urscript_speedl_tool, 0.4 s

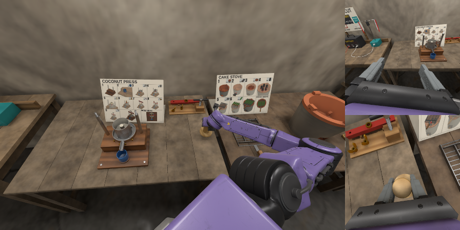R 215 668 536, 2 84 54, 100 1 -5, 41. L -520 378 -111, -19 32 93, 95 29 9, 94. Base. Head -38 47. Camera 775, 0 74 68, 100 0 0

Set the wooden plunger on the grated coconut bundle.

speedl(in_tool([0.006, -0.104, -0.107, 0.06, -0.02, -0.09]), a=5) # right
rq_move(170) # right
speedl(in_tool([0.000, 0.000, 0.000, 0.00, 0.00, 0.00]), a=5) # left
rq_move(0) # left
set_base([0.000, 0.000, 0.000])
set_head([0.00, 0.00])
